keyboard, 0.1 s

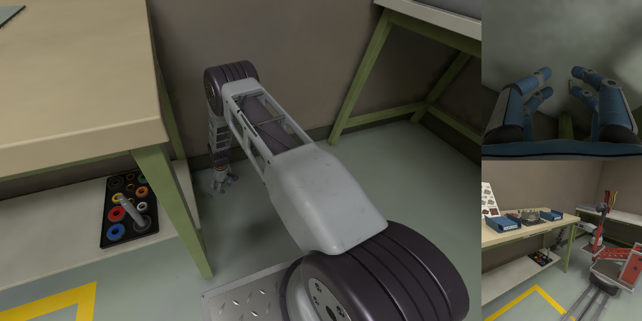R -86 851 574, 0 100 0, -55 0 -83, 30, tips 18 -23 147, 18 23 146, -18 23 147, -18 -23 146. Base. Head -19 49. Camera 985, 0 76 65, 100 0 0

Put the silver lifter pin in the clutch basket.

> a9 f11 w3 q1
